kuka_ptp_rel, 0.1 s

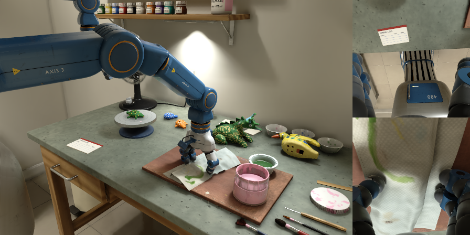R joints 14 74 -9 49 -13 52 -88, 609 -322 34, 1 1 -100, 19 98 1, 67, tips 0 -46 115, 15 43 117, -15 43 117. L joints -29 41 -16 86 -10 60 112, 513 51 298, 0 0 -100, 0 -100 0, 115, tips 0 72 116, 15 -71 117, -15 -71 117. Torso joints 253. Camera -23 -741 491, 72 59 -37, 63 -78 -1

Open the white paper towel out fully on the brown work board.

R: PTP_REL {A1 0.02, A2 -0.06, A3 -0.02, A4 0.14, A5 -0.01, A6 -0.09, A7 -0.01}
R: GRIP(87.7)
R: SET_thumb({thumb_x 0.0, thumb_y 1.5, thumb_z 0.9})
R: SET_index({index_x 0.0, index_y -1.2, index_z -0.1})
R: SET_middle({middle_x 0.0, middle_y -2.1, middle_z 0.9})
